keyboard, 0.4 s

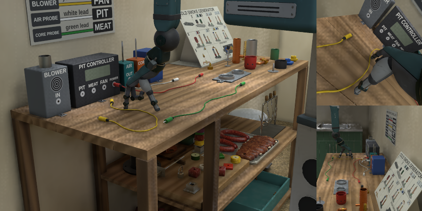R -61 374 1163, 10 99 -7, -85 13 51, 73, tips 15 -12 123, 15 108 123, 6 43 74. Base. Camera 1192, -1 30 95, 100 2 0

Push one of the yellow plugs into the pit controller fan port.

> a8 r11 s30 q3 x1 index 0 -2 1
